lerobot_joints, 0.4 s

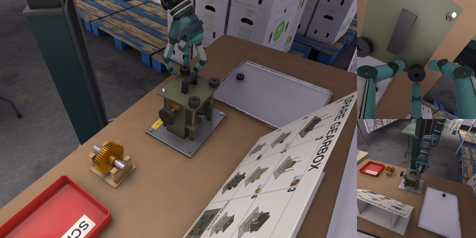R joints 60 -4 114 8 -72 168, 264 -286 166, 0 0 -100, -67 74 0, 48, tips 0 -32 152, 28 16 152, -28 16 152. Torso joints 805. Base. Camera 120 -893 571, 14 69 -70, 98 -19 1
{"j1.pos": 60.0, "j2.pos": -3.6, "j3.pos": 114.4, "j4.pos": 8.2, "j5.pos": -71.5, "j6.pos": 168.4, "grip.pos": 32, "thumb_x.pos": 0.0, "thumb_y.pos": -32.4, "thumb_z.pos": 152.1, "index_x.pos": 27.8, "index_y.pos": 16.0, "index_z.pos": 152.3, "middle_x.pos": -28.0, "middle_y.pos": 16.2, "middle_z.pos": 152.4, "t1.pos": 804.8, "forward.pos": 0.0, "left.pos": 0.0, "turn_left.pos": 0.0}

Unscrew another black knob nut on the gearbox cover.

{"j1.pos": 59.9, "j2.pos": -3.7, "j3.pos": 114.4, "j4.pos": 8.3, "j5.pos": -71.6, "j6.pos": 168.1, "grip.pos": 17, "thumb_x.pos": 0.0, "thumb_y.pos": -20.5, "thumb_z.pos": 152.1, "index_x.pos": 17.2, "index_y.pos": 9.7, "index_z.pos": 152.4, "middle_x.pos": -18.0, "middle_y.pos": 10.2, "middle_z.pos": 152.4, "t1.pos": 804.8, "forward.pos": 0.0, "left.pos": 0.0, "turn_left.pos": 0.0}
